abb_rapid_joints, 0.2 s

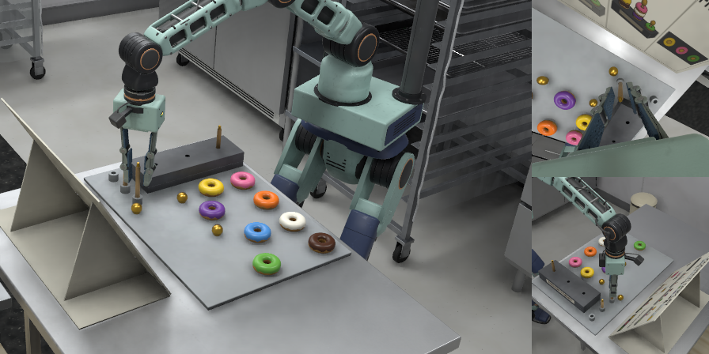R joints 9 50 -6 61 5 69 -40, 651 -139 88, 0 0 -100, 42 -91 0, 30. Torso joints 343. Base. Camera 1871 941 1098, -72 -45 -52, -57 81 9
MoveAbsJ [9.4,50.1,-6.2,61.4,5.1,68.8,-40.2], vmax, fine, tool0;
g_MoveTo 29.6;
Set_torso [343.2];
Set_base [0.0,0.0,0.0];

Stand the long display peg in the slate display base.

g_MoveTo 0.0;
Set_base [-0.1,0.0,0.0];
